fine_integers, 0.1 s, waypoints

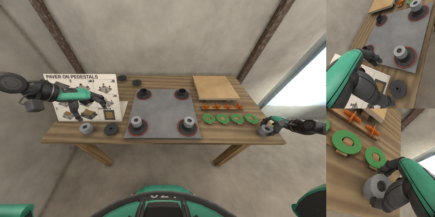R 434 -602 29, 0 0 -100, 98 -18 0, 50, tips 16 15 124, 24 79 125, 6 80 125, -10 40 60, -21 39 55. L 401 298 232, 0 0 -100, -71 70 0, 84, tips 15 2 124, 23 -96 126, 6 -96 125, -10 -40 66, -21 -39 59. Base. Head 0 45. Camera 108 0 585, 66 0 -75, 0 -100 0
43447,-60154,2930,24128,20090,-30,4965,1553,1526,12436,2371,7942,12517,599,8040,12510,-988,4030,6020,-2095,3934,5450,40061,29793,23170,-12134,28976,-66,8360,1535,241,12449,2339,-9600,12551,603,-9638,12507,-976,-3981,6604,-2121,-3900,5924,0,0,0,-11,7851

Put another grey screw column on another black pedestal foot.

43411,-60171,2889,24144,20055,-9,3471,1811,4717,11576,2189,6165,12217,575,6259,12016,-988,4130,5720,-2095,4035,5251,40057,29752,23194,-12134,28977,-67,8494,1540,283,12437,2333,-9592,12554,607,-9655,12508,-980,-3980,6614,-2104,-3903,5931,2,-10,5,60,7856
